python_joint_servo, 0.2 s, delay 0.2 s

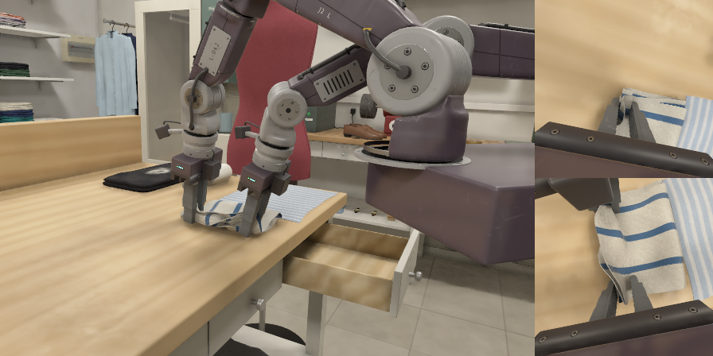R joints -66 74 46 -18 47 31, 348 326 878, 31 14 -94, 70 -71 12, 24. L joints 34 51 99 16 19 -3, 449 424 877, 23 4 -97, 70 -70 13, 19. Torso joints 708. Camera -385 535 1154, 93 -31 -22, -31 -95 4
right.servo_j([-1.154, 1.296, 0.796, -0.311, 0.813, 0.545])
right.gripper.move(0.024)
left.servo_j([0.592, 0.882, 1.725, 0.280, 0.327, -0.049])
left.gripper.move(0.019)
torso.move(0.708)

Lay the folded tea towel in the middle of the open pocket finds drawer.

right.servo_j([-1.142, 1.308, 0.780, -0.313, 0.823, 0.528])
right.gripper.move(0.005)
left.servo_j([0.579, 0.893, 1.709, 0.280, 0.329, -0.036])
left.gripper.move(0.010)
